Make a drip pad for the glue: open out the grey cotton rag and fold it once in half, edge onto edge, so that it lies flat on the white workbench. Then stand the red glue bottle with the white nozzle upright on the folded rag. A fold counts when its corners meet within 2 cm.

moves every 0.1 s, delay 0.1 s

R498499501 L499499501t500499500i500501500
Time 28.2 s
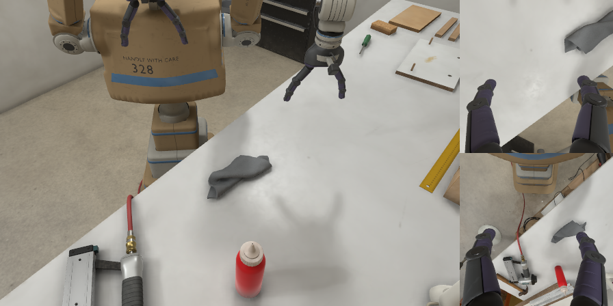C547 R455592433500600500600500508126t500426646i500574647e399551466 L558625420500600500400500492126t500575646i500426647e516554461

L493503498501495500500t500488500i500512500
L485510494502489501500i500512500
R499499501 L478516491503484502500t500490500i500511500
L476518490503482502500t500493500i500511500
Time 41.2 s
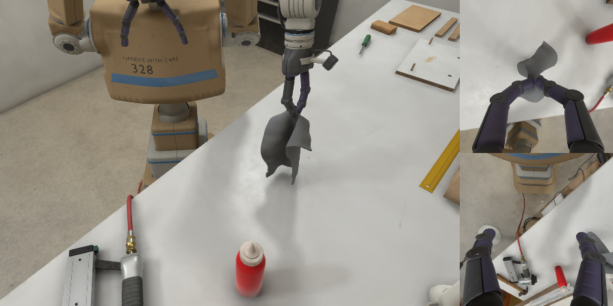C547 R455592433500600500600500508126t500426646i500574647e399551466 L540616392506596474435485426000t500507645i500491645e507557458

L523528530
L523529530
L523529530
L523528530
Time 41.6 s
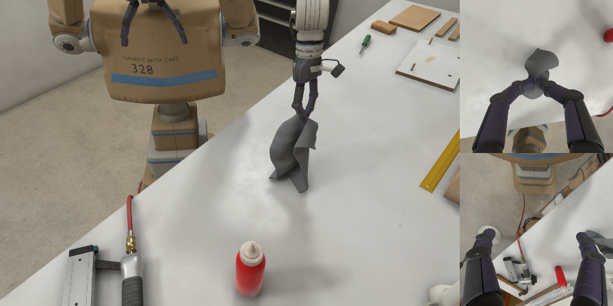C547 R455592433500600500600500508126t500426646i500574647e399551466 L550628404506596474435484426000t500507645i500491645e502559456

L524528531
L525527531502500500500
L526526531507500503500
L526525531513500506500e541506490
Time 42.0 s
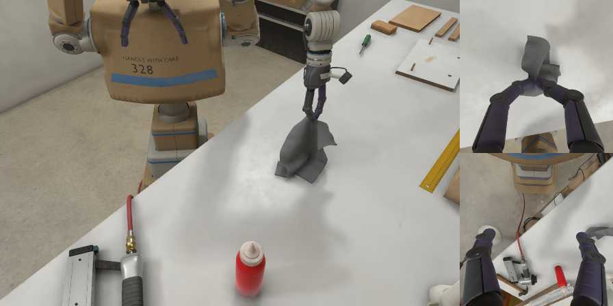C547 R455592433500600500600500508126t500426646i500574647e399551466 L560640416505597475435485426000t500507645i500491645e505562452

L527524531516501508500
L527522531516501508500
L527522531515501508500
L527523531515501508500
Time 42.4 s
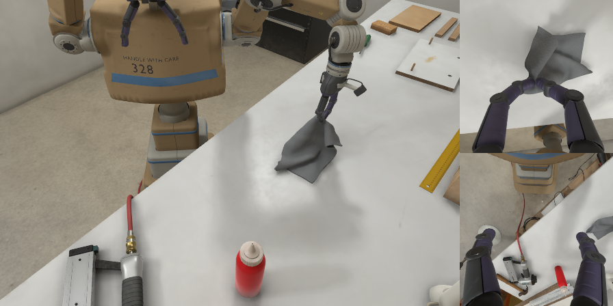C547 R455592433500600500600500508126t500426646i500574647e399551466 L572651429494600497435493424000t500507645i500491645e522565448

L524524524513502507500
L521526517510503505500
L515526506505504502500
L511526499501505500500
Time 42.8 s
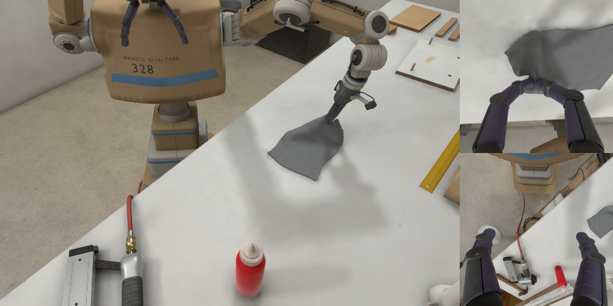C547 R455592433500600500600500508126t500426646i500574647e399551466 L582662438484598514433499426000t500507645i500491645e540574447

L509526495500506499500
L508524495500506499500
L505515497
hold
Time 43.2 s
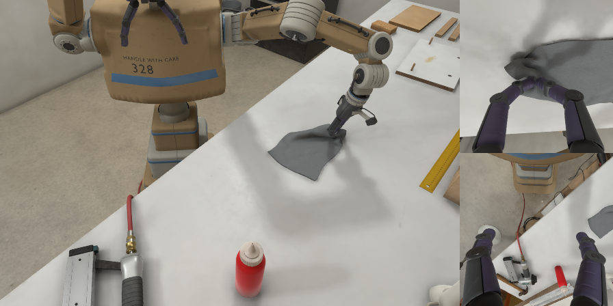C547 R455592433500600500600500508126t500426646i500574647e399551466 L586673436485598516427500431000t500507645i500491645e546583444

hold
hold
L499498501
hold
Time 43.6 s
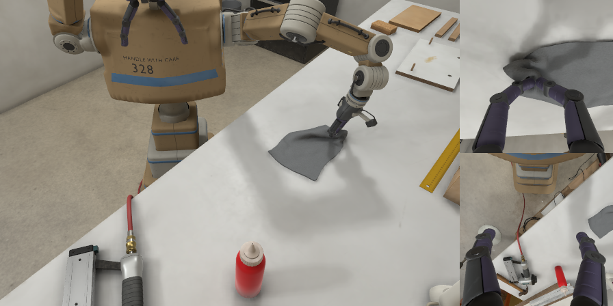C547 R455592433500600500600500508126t500426646i500574647e399551466 L586673436486598515427500431000t500507645i500491645e546584443

Lt500481489i500529483
Lt500493495i500514492
Lt500509500i500495500
Lt500516501i500486501
Lt500516502i500484502
Lt500509501i500489502
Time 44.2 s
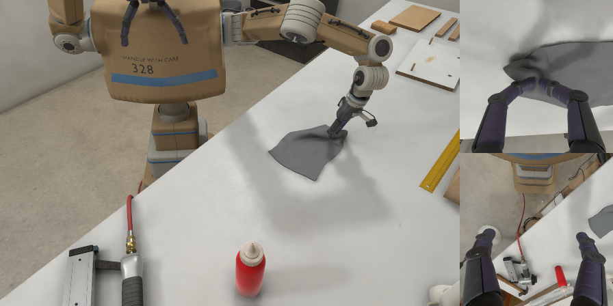C547 R455592433500600500600500508126t500426646i500574647e399551466 L586673436486598515427500431012t500515645i500487645e546584443

Li500496501
hold
L499491501t500499500
L498476500
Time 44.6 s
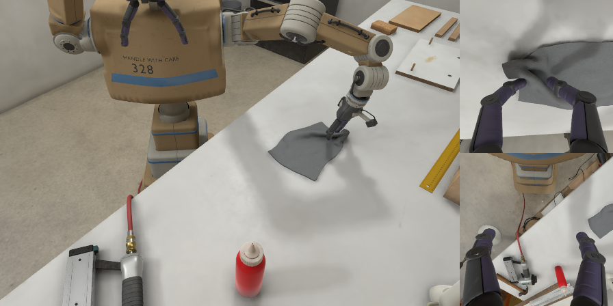C547 R455592433500600500600500508126t500426646i500574647e399551466 L586673436486598515427500431031t500524646i500476647e546584443

L495462496
L488455489
L483455481
L480455476
